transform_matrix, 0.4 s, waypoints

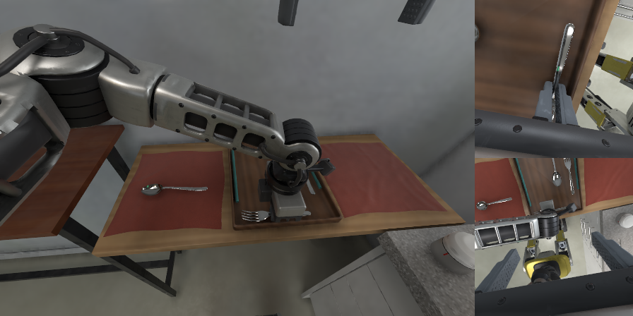R 317 -129 381, 0 0 -100, 0 -100 0, 110. L 311 -111 18, 0 -1 -100, -100 3 0, 7. Base. Head -5 45. Camera 121 -7 396, 70 -6 -71, -9 -100 0
right matrix: 1.000 0.000 0.001 0.317 0.000 -1.000 0.002 -0.129 0.001 -0.002 -1.000 0.381; gripper: 0.110
left matrix: -0.027 -1.000 0.000 0.311 -1.000 0.027 -0.006 -0.111 0.006 0.000 -1.000 0.018; gripper: 0.007
base: 0.000 0.000 0.000
head: -0.088 0.785

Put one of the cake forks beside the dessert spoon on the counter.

left matrix: -0.027 -1.000 0.000 0.311 -1.000 0.027 -0.006 -0.112 0.006 0.000 -1.000 0.024; gripper: 0.004
